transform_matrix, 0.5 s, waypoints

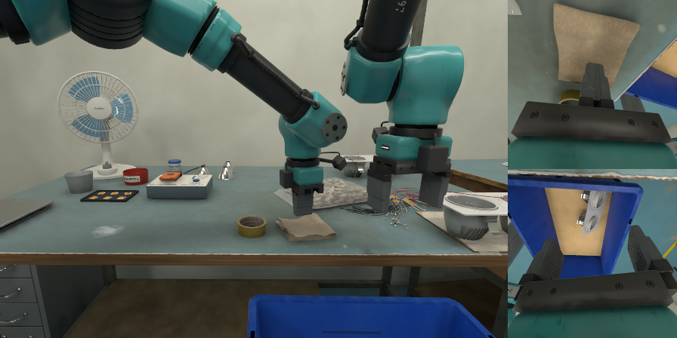R 694 -278 131, 0 -1 -100, 71 -71 0, 90. L 748 -85 54, 3 -4 -100, -71 -71 0, 0. Camera 223 -285 277, 82 52 -23, 53 -85 1
right matrix: 0.706 0.708 0.001 0.694 0.708 -0.706 -0.006 -0.278 -0.004 0.005 -1.000 0.131; gripper: 0.090
left matrix: 0.705 -0.708 0.033 0.748 -0.707 -0.706 -0.039 -0.085 0.051 0.004 -0.999 0.054; gripper: 0.000

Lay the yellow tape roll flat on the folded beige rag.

left matrix: 0.705 -0.708 0.035 0.733 -0.707 -0.706 -0.039 -0.062 0.052 0.003 -0.999 0.064; gripper: 0.042
